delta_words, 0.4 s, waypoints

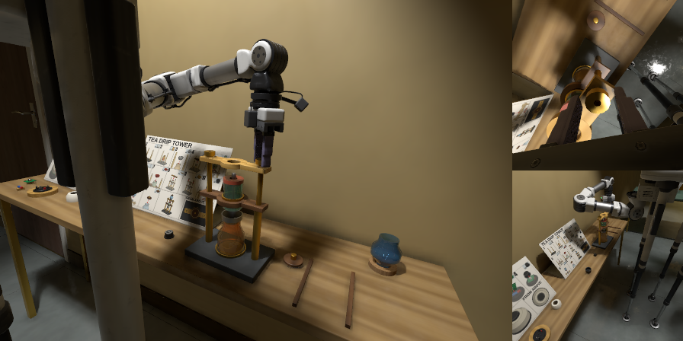R 22 133 561, 0 100 1, 34 0 -94, 42. Base. Camera 432, 2 28 96, 100 -6 0

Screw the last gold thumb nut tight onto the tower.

R away 1 ccw 30 B500500500
